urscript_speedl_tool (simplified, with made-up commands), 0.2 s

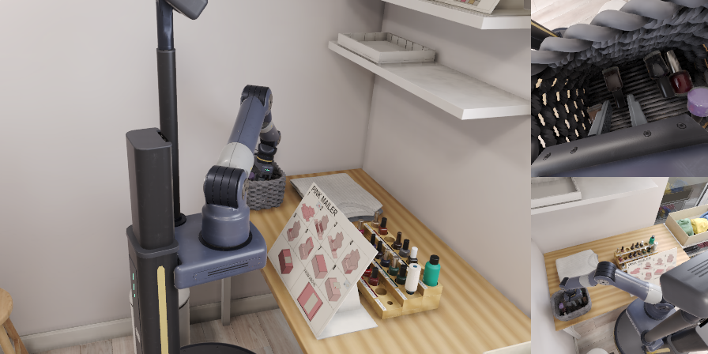R 6 984 1911, -21 97 -14, -32 7 95, 30. Base. Camera 1034, 2 44 90, 100 -4 0

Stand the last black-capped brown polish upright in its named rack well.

speedl(in_tool([0.001, 0.000, 0.023, 0.00, 0.00, 0.00]), a=5)
rq_move(185)
set_base([0.000, 0.000, 0.00])
